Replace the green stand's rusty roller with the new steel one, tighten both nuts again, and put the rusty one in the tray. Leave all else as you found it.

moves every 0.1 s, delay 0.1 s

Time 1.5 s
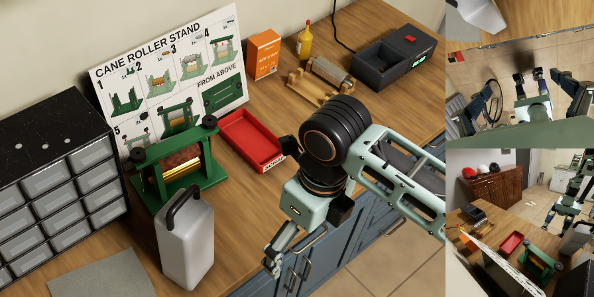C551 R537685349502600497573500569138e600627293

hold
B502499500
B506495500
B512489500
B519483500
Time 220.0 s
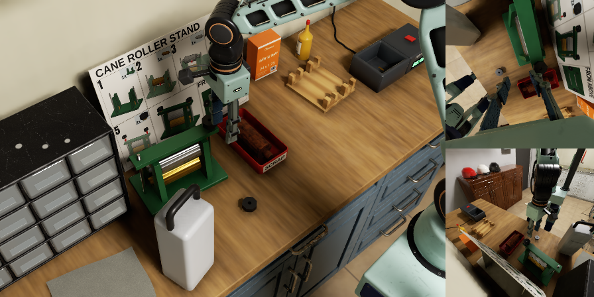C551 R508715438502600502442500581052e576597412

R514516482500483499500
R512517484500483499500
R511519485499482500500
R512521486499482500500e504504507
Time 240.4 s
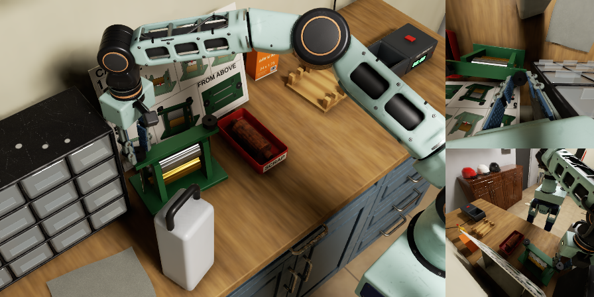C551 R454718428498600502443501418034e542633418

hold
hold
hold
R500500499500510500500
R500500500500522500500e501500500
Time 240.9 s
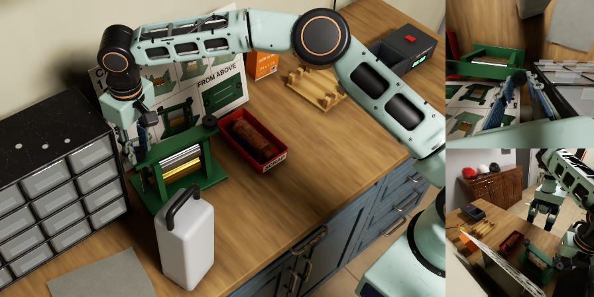C551 R454718428498600503434501425034e542632418

R500500500500534500500
R500500500500544500500
R500500500500549500500
R500500500500548500500
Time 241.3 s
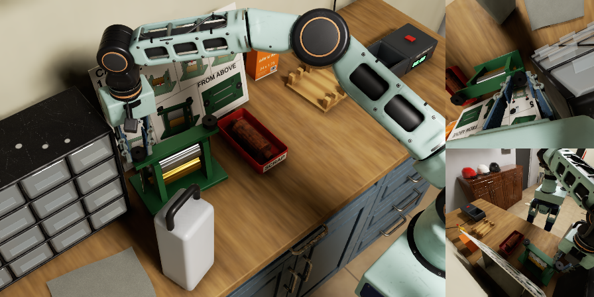C551 R455718429500600503404501471034e542631416

R500500500500548500500
R501500500500549500500
R501500500500549500500
R501500500500549500500e500495496
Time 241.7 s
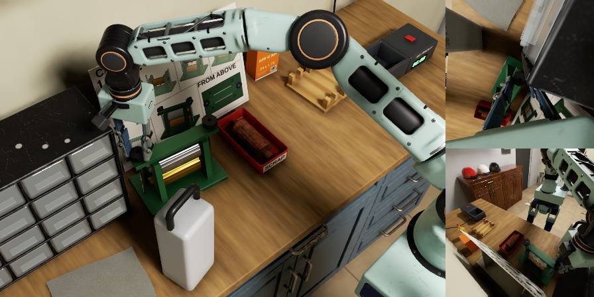C551 R457718429502600503409501542034e541629413

R501500500500549500500
R501500500500549500500
R501500499501549500500
R502500499501549500500
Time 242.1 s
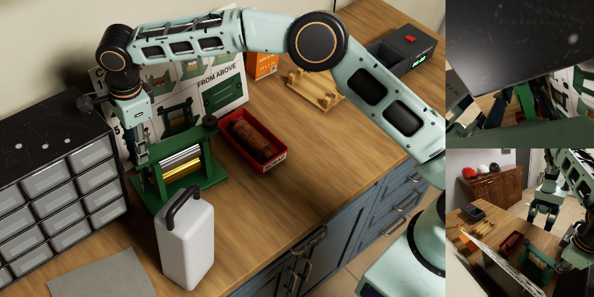C551 R458718428503600501461501592034e540627410

R502500499500549500500
R502500499500548500500
R502500499500548500500e498496494
R502500499500549499500
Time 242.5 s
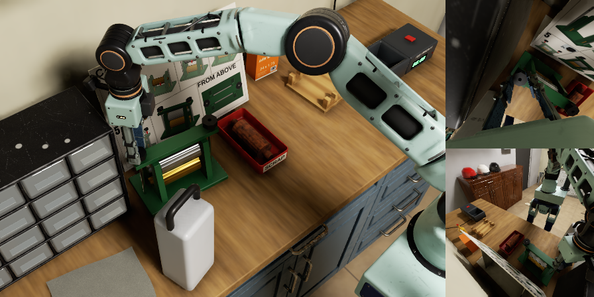C551 R458718426502600498533501595034e539625407

R502500498500549499500
R502500498500549499500
R502500498500549499500
R502499498500549499500
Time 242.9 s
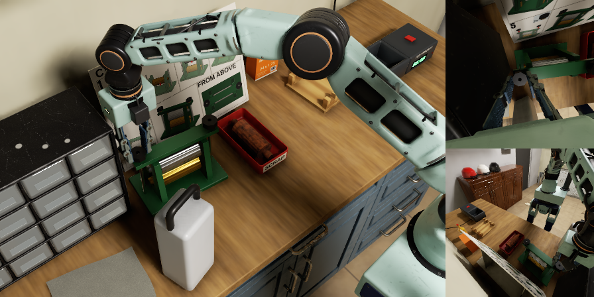C551 R457718425501600497592501540034e538623403

R502499498500549500500
R501499497500548500500
R501499497500548500500e497499494
R501500497500548500500
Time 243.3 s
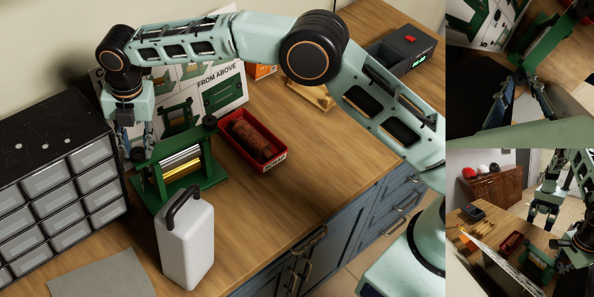C551 R455718425498600498595501468034e536622400

R501500497499548500500
R501500498499549500500
R500500498499549500500
R500500498500547500500
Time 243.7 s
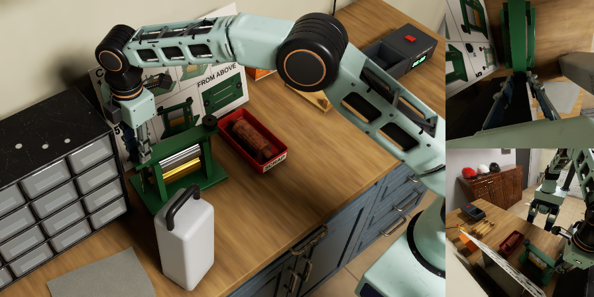C551 R454718426497600499550501413034e535622396

R500500498500538500500
R500500498500528500500
R500500498500515500500
hold
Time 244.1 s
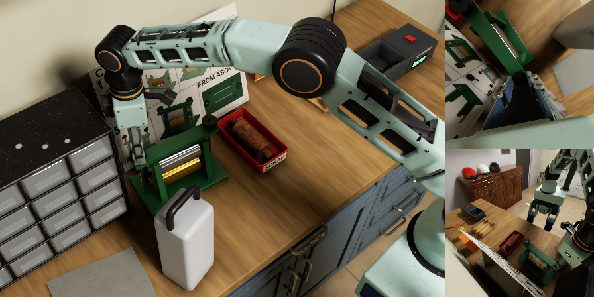C551 R454718426497600500517501402034e534622393

hold
R500500498500500500515
R500500498500500500510
hold
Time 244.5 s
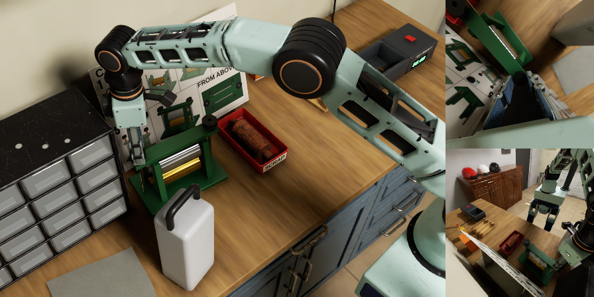C551 R454718426497600500516501401044e534621393

R500500501500499500500
R500501501500498500500
R500501501500490500500
R500500500500479500500
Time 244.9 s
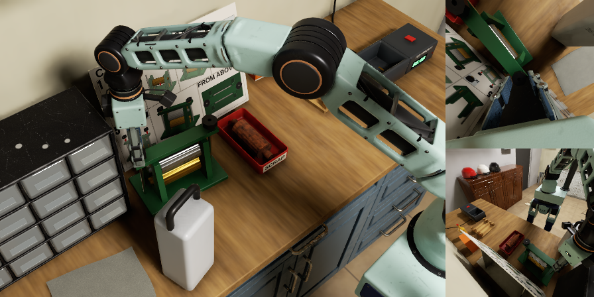C551 R454719426497600500523501403044e534622393

R500499501500466500500
R500499500500456500500
R500500500500452500500
R500500500500451500500
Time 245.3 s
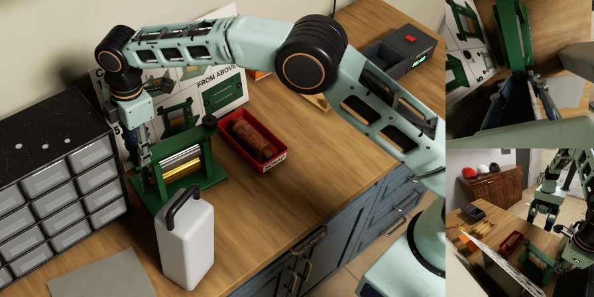C551 R455718425497600498574501433044e535622396

R500500500500451500500
R500500500500452500500e504502512
R500500500500452499500
R500500501500452500500
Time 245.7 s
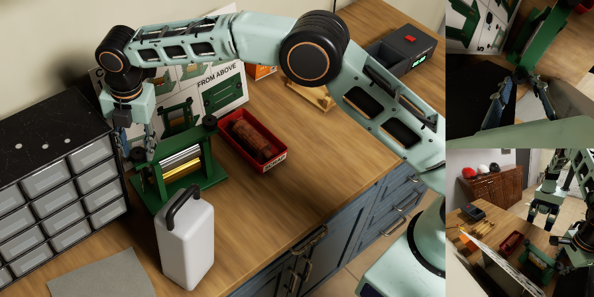C551 R456718424500600497600500499044e537622401

R500500500500451500500
R500499500500451500500
R500500500500452500500
R500500500500452500500
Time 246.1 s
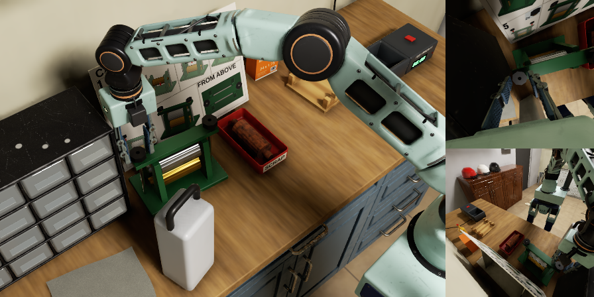C551 R458718425502600498568500573044e538623404

R500500500500451500500
R500500500500451499500
R500500500500452499500e503507511
R500500500500452500500
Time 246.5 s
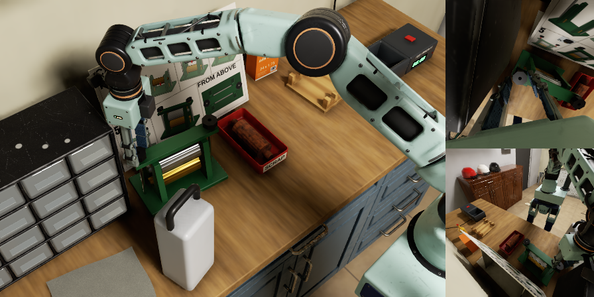C551 R458718426503600500511500599044e539625408

R500500500500451500500
R500500499500451500500
R500500500500452500500
R500500501500452500500
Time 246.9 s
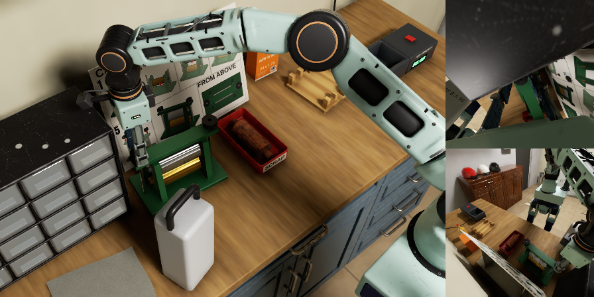C551 R458718428503600502442500581044e541627411

R500500500500451500500
R500500500500451500500
R501501500500451500500
R500501500500452500500
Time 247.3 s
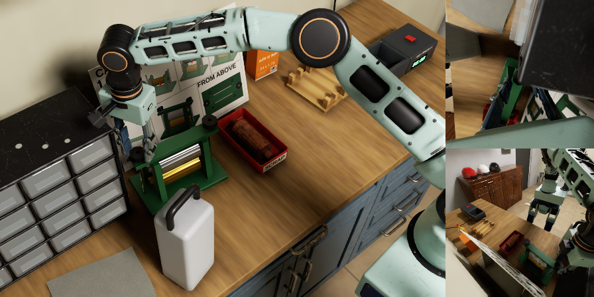C551 R457718429500600503401500512044e542629414

R500500500500452500500e502507508
R500500500500451500500
R500500500500451500500
R500500500500453500500
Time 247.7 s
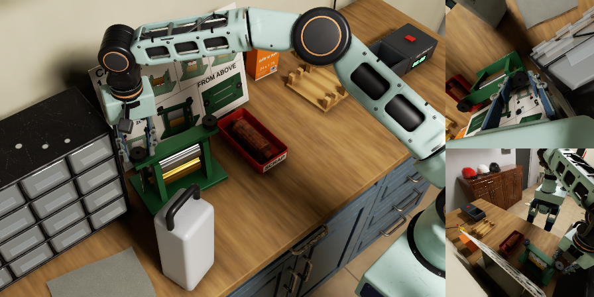C551 R455718429498600503413500450044e543631417

R500500500500461500500
R500500500500473500500
R500500500500485500500
hold
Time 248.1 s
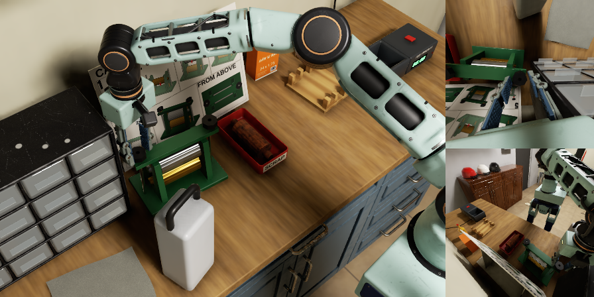C551 R454718428497600502442500418044e543633418

hold
hold
R500500500500500500460
R500500500500500500460
R500500500500500500460
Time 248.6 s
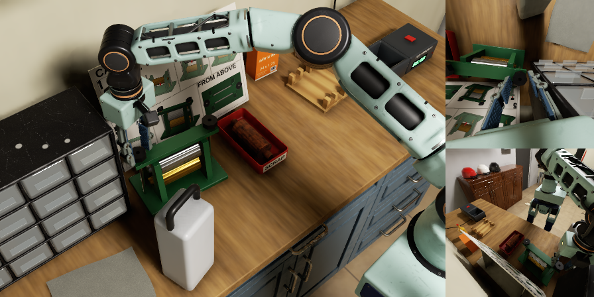C551 R454718428497600502443500418037e543633418

R500500500500500500462
hold
hold
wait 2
R500499499500510500500
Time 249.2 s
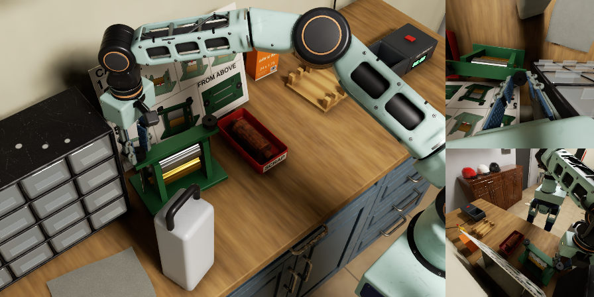C551 R454718428497600502443500418034e543633418

R500499499500522500500e500499499
R500499500500535500500
R500499500500544500500
R500499500500547500500
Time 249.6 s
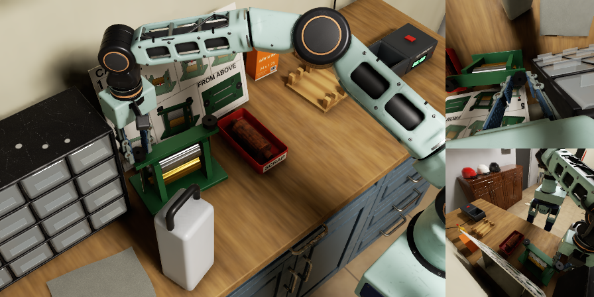C551 R455718429498600503416500446034e542631417

R500499500500548500500
R500499500500549500500
R500499500500549500500e497497496
R500499500500549500500
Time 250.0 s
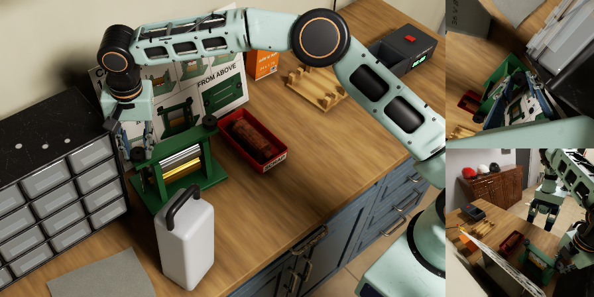C551 R456718429501600503401500516034e542629414

R501499500500549500500
R501499500500549500500
R501499500500549500500
R501499500500549500500
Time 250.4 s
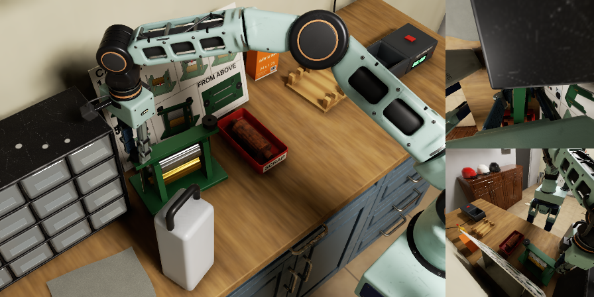C551 R458718428502600502437500578034e540627411

R502499500500549500500
R501499499500549500500
R501499499500548500500
R501499499500549500500e498497494
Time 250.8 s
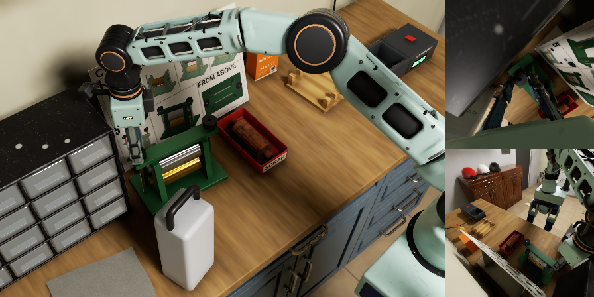C551 R458718427503600499515500599034e539625407

R501499499500549500500
R502499499500549500500
R502500498500549500500
R502500498500548500500
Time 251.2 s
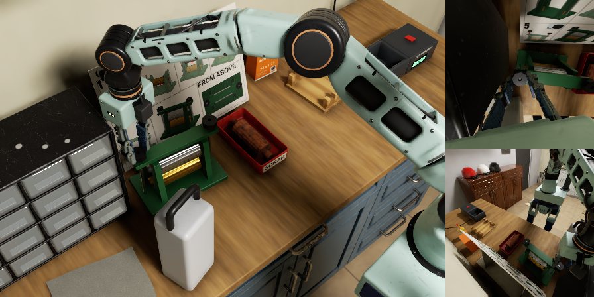C551 R457718425501600498577500564034e538624404

R501499498499549500500
R501499498499548500500
R501499498499549500500
R501499498500549500500
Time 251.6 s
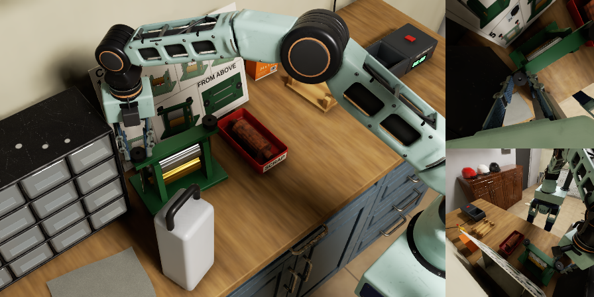C551 R456718425500600497600500505034e537622400

R501499498500549500500e498498494
R500499498500549500500
R500499498500549500500
R500499498500549500500
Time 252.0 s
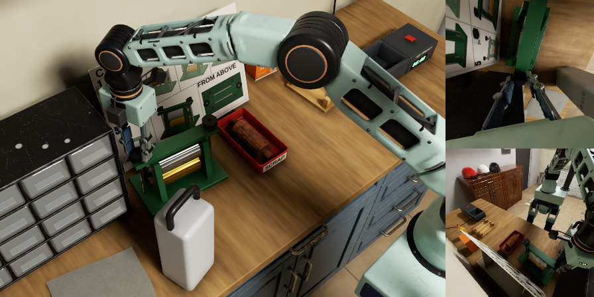C551 R455718425498600498571500430034e535622397

R499499498500547500500
R499499498500538500500
R499499499500528500500
R499499499500515500500
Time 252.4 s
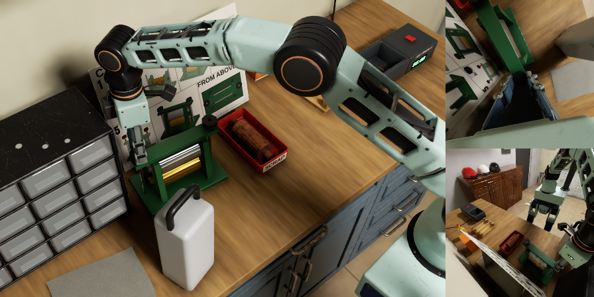C551 R454718426497600500526500403034e534622394

R499499499500505500500
hold
hold
R499499499500499500514
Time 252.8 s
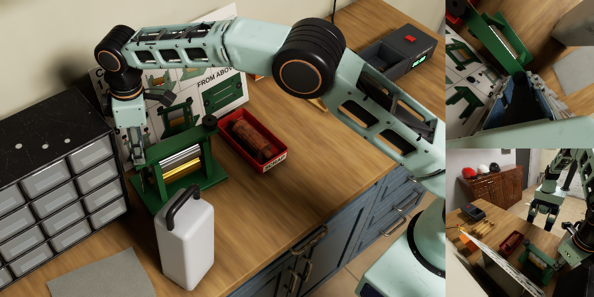C551 R454718427497600500517500401034e534622393

R499499499500499500510
hold
R501501500500500500500
R501501501500498500500
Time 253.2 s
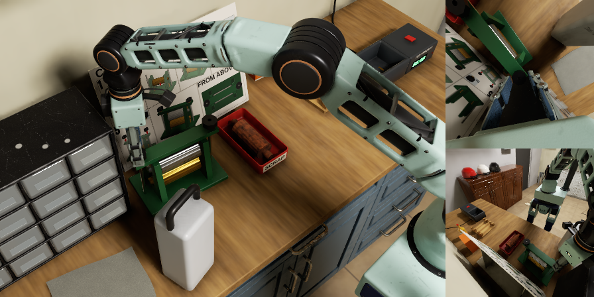C551 R454718426497600500517501402044e534622393

R500500500500490500500
R500500500500479500500
R500501500500466500500
R500500500500456500500
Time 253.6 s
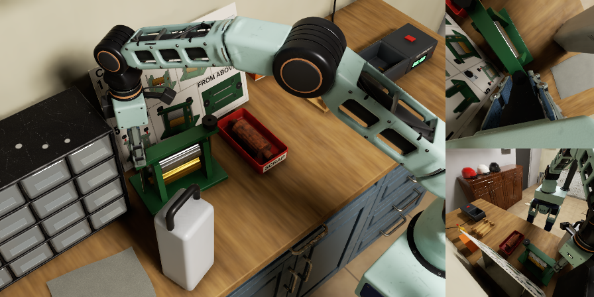C551 R454718426497600499546501411044e534622395

R500500500500452500500
R500500500500451500500
R500501500499451500500
R500501500500451500500
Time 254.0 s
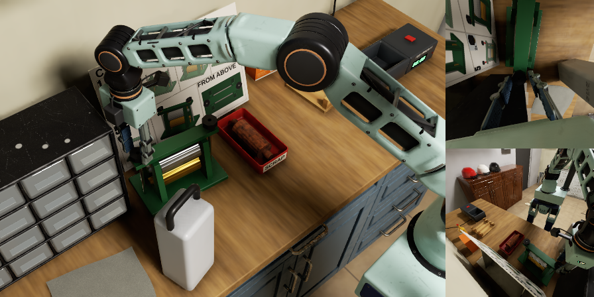C551 R455718424498600497593500464044e536622398

R500500500500452500500e504503512
R500499500500452500500
R500500501500451500500
R500500500500451500500
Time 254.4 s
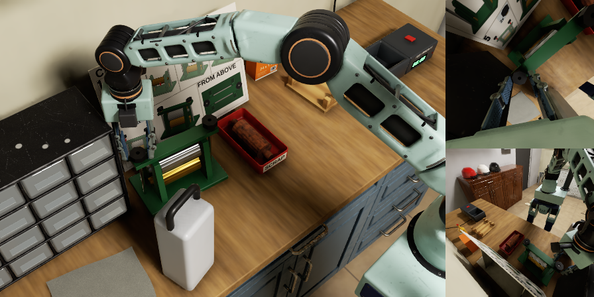C551 R457718425501600497593501536044e538623403

R500500499500452500500
R500500499500452500500
R500500500500451500500
R500500500500451499500
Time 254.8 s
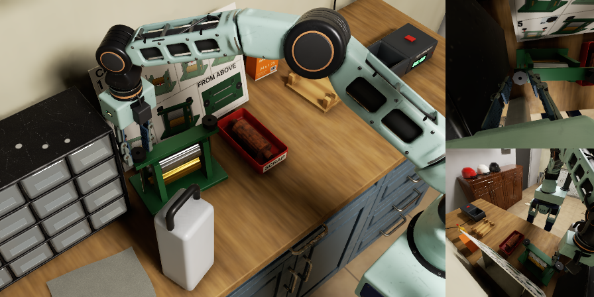C551 R458718426502600498545500589044e539624406

R500500501500452500500
R500500500500452500500
R501500500500451500500e504505511
R500500500500451500500
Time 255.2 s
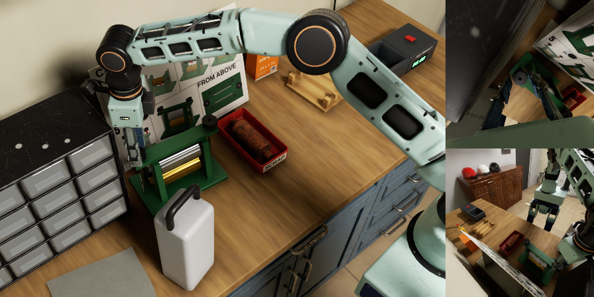C551 R458718427503600501474500597044e540626410

R500500501500451500500
R500499500500451500500
R500500499500452500500
R500501500500452500500
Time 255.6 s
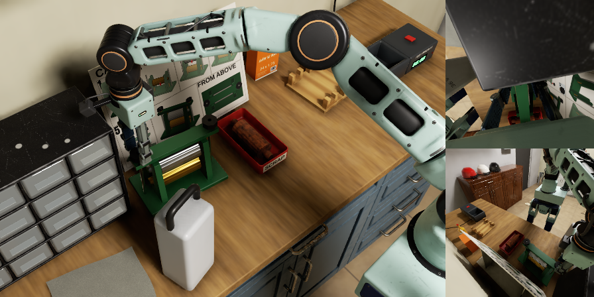C551 R457718429502600503416500555044e541628413

R500501500500451500500
R499500500500451500500
R500500500500452500500
R500500500500452500500e503507508
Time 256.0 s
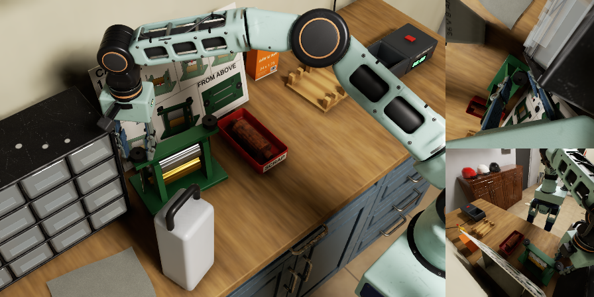C551 R456718429500600503401500484044e542630415

R500500500500452500500
R500500500500453500500
R500501500500461500500
R500501500500472500500
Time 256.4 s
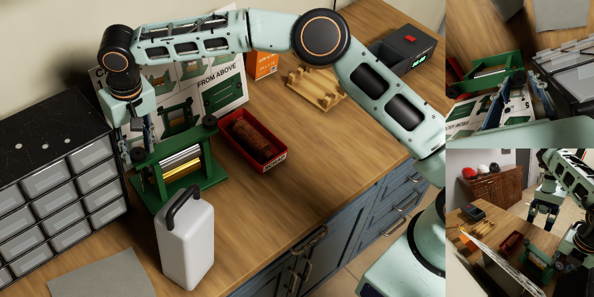C551 R455718428498600502428500431044e542633418

R500500500500485500500
hold
hold
R500500500500500500460
